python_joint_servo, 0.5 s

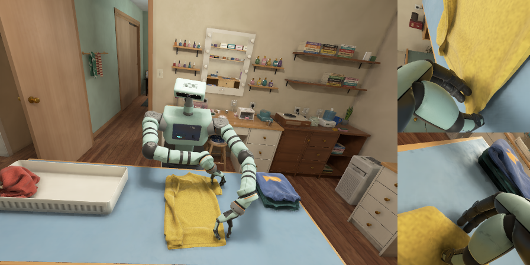R joints 94 16 -77 88 97 -58 12, 404 192 823, 0 0 -100, -7 100 0, 36, tips 13 15 105, 18 64 105, 3 63 105. L joints 79 40 -51 49 116 -65 -65, 729 166 821, 42 3 -91, -7 100 0, 28, tips 13 -19 105, 18 -59 105, 4 -60 106. Torso joints 158. Base. Camera 1228 -58 1514, -91 12 -41, 8 99 11
right.servo_j([1.648, 0.272, -1.336, 1.540, 1.697, -1.011, 0.218])
right.gripper.move(0.036)
right.move_thumb(0.013, 0.015, 0.105)
right.move_index(0.018, 0.064, 0.105)
right.move_middle(0.003, 0.063, 0.105)
left.servo_j([1.386, 0.694, -0.887, 0.853, 2.026, -1.128, -1.126])
left.gripper.move(0.028)
left.move_thumb(0.013, -0.019, 0.105)
left.move_index(0.018, -0.059, 0.105)
left.move_middle(0.004, -0.060, 0.106)
torso.move(0.158)
base.move(0.000, 0.000, 0.000)

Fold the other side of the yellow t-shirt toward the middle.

right.servo_j([1.627, 0.259, -1.344, 1.516, 1.688, -0.999, 0.193])
right.gripper.move(0.035)
left.servo_j([1.393, 0.676, -0.927, 0.806, 2.057, -1.100, -1.174])
left.move_thumb(0.013, -0.018, 0.105)
left.move_index(0.018, -0.060, 0.105)
